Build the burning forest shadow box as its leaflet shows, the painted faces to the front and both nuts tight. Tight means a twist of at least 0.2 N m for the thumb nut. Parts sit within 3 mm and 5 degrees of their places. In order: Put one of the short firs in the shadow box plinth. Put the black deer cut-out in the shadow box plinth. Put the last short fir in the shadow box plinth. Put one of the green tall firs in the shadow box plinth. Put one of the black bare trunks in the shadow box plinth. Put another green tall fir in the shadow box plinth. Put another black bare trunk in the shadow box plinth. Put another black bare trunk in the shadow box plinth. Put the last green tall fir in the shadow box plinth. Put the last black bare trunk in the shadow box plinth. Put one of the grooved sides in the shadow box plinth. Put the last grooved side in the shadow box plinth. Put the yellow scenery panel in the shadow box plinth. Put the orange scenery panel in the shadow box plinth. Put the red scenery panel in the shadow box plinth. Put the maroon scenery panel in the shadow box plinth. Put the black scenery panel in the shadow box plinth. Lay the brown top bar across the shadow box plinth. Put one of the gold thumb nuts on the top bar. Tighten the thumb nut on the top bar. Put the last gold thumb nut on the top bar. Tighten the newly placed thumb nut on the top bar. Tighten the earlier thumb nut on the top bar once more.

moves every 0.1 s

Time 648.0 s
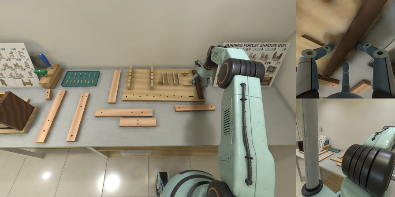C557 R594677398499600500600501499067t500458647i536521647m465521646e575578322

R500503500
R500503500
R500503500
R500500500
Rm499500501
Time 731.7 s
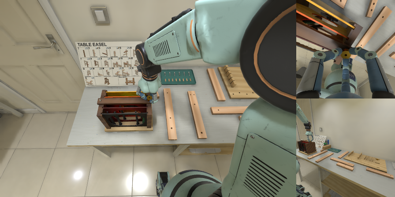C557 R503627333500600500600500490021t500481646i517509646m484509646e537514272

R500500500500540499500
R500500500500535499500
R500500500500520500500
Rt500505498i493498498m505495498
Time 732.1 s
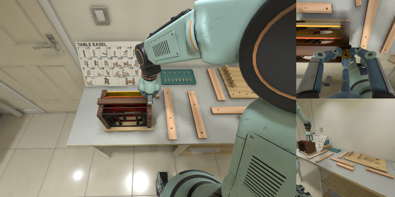C557 R502627333500600500588500452021t500481646i517509646m484509646e537514272

Ri493499498m504495498
hold
Rt500503498i496499498m503497498
Rt500501500i499499500m501500500
Rt500498500i502500500m499501500
Rt500497500i503501500m497502500
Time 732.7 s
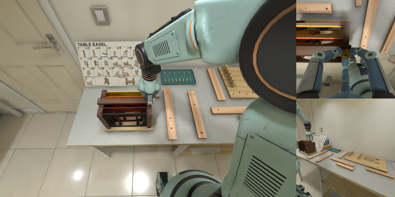C557 R502627333500600500588500452024t500480647i517510647m483510647e537514272

Rt500497500
Ri502501500
hold
hold
hold
Rm499500500
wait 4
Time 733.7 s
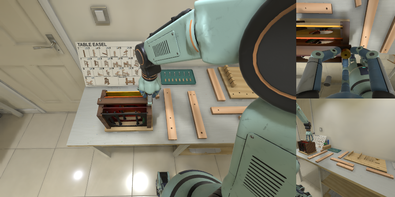C557 R502627333500600500588500452030t500477647i520511647m480511647e537514272

R500500500500497500500
R500500500500485500500
R500500500500474500500
R500500500500470500500
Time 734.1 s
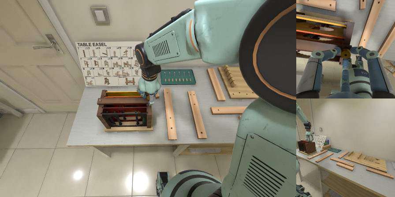C557 R502627333500600500596500471030t500477647i520511647m480511647e537514272

R500500500500469500500
R500500500500469500500
R500500500500470500500
R500500500500470500500
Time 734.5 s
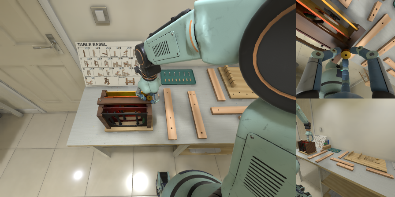C557 R502627333500600500598500518030t500477647i520511647m480511647e537514272

R501500501500470500500
R501500501500470500500
R500500500500469500500
R499500499500469500500
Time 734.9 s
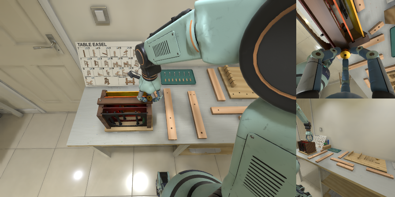C557 R503627334500600500584500555030t500477647i520511647m480511647e537514272

R500500500500469500500
R500500500500469500500
R500500500500469500500
R500500500500469500500
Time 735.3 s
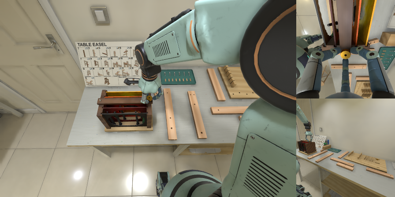C557 R502627334500600501545499589030t500477647i520511647m480511647e537514272

R501500500500469500500
R501500500500470500500
R500500500500470500500
R500500500499469500500
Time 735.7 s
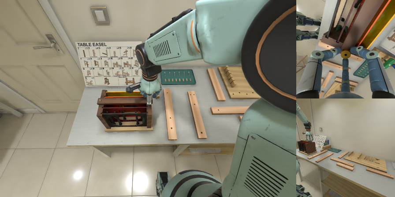C557 R503627334500600501506499600030t500477647i520511647m480511647e537514271

R500500500499469500500
R499500500500470500500
R499500500500470500500
R500500500500469500500
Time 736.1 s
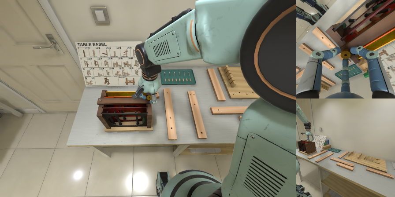C557 R502627334500600500456500590030t500477647i520511647m480511647e537514272

R500500500500469500500
R500500500500469500500
R500500500500469500500
R500500500500473500500
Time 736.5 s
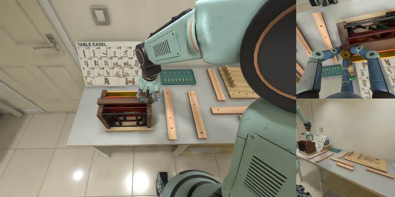C557 R502627334500600500423500564030t500477647i520511647m480511647e537514272

R500500500500485500500
hold
hold
R499500499500500500500
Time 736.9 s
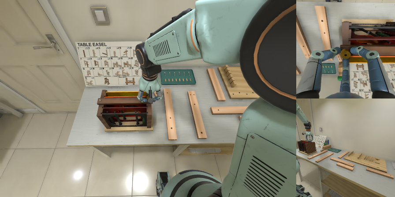C557 R502627333500600500413500548030t500477647i520511647m480511647e537514272

hold
R500500500
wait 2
Rt500503500i498499500m503499500
Rt500505500i496498500m505498500
Rt500505500i496498500
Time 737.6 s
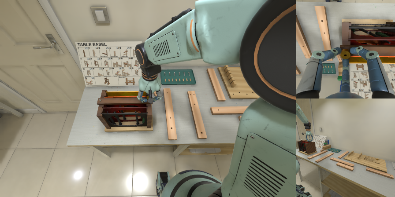C557 R502627333500600500412500548026t500479647i519510647m482511647e537514272

Rt500500499i495498500m505497500
Rt500499499i495498500m501499499
Rt500504499i497498499m504497498
Rt500508498i493496496m508495496
Ri494497496
Rm507496497
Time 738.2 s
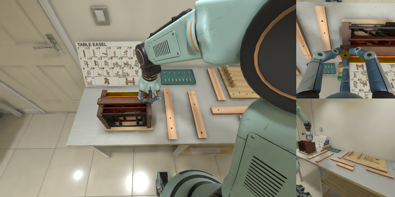C557 R502627333500600500412500548022t500481647i516509646m483510647e537514272

Ri495497497
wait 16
R500500500500505500500
R500500500500518500500
R499500500500531500500
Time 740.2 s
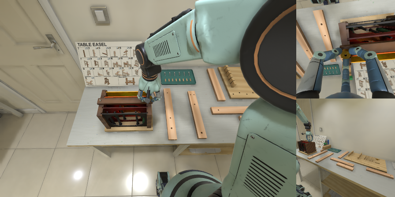C557 R502627333500600500423500563022t500481647i516508646m484510647e537514272

R499500500500536500500
R500500500500537500500
R500500500500537500500i492498497m507493496
R500500500500538500500i493499498m506494497
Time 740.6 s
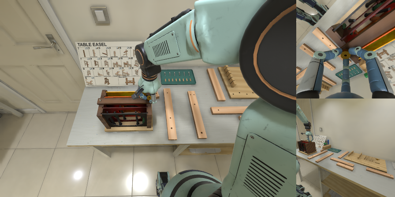C557 R502627333500600500462500593021t500481647i516508646m484511647e537514272

R500500500500536500500i492499497m507493496
R500500500500537500500t500507497i491498496m508493495
R500500500500537500500m508492495
R500500500500537500500
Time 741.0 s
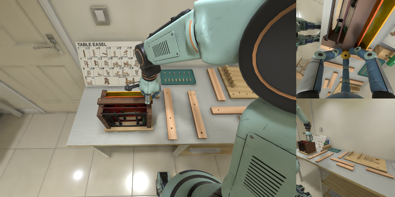C557 R502627333500600500516500599021t500482646i516509646m484510647e537514272

R500500500500537500500
R500500500500537500500t500506498i492498497m507493496
R500500500500537500500
R500500500501537500500t500507497i491498496m508492495
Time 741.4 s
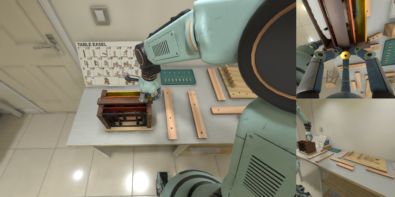C557 R502627334500600500571500570021t500482647i516509646m484510647e537514272

R500500500501532500500
R500500500500518500500m508492496
R500500500500506500500t500505498i493499497m506493497
Rt500504498i494499498
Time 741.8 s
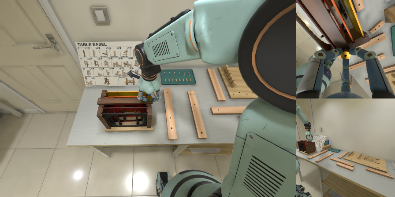C557 R502627334500600500586500552021t500482646i515509646m483510647e537514272

hold
Rt500503499i496499499m504496498
Rt500501500i499500500m501499500
Rt500499500i501501500m499501500
Rt500497500i503502500m497502500
Rt500497500
Rm498501500
Rt500498500
Ri501500500
hold
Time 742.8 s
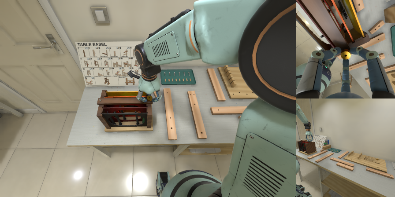C557 R502627334500600500585500552030t500477647i519511647m480512647e537514272

Ri501500500
hold
Rm500499499
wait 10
Rt500505500i496498500m504498500
hold
Rt500505500i496497500
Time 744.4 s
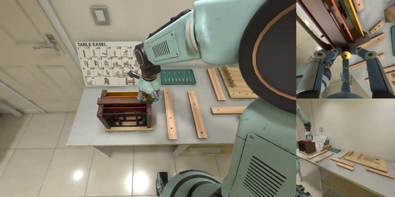C557 R502627334500600500585500552024t500481647i517510647m482510647e537514272

Rt500503500i495497500m499500500
Rt500502499i498499499m502499499
Rt500505497i494496496m507496497
Rm507496497
Rt500506498i494496497
hold
hold
Rt500505498
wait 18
R500499500500501500500
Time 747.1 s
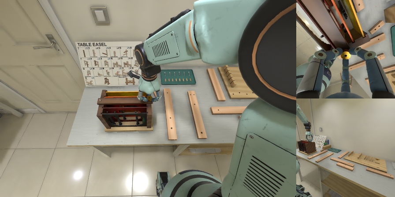C557 R502628334500600500586500552021t500482647i516509646m483510646e537514272

R500499500500507500500
R500500500500513500500
R500500500500515500500
R500500500500515500500
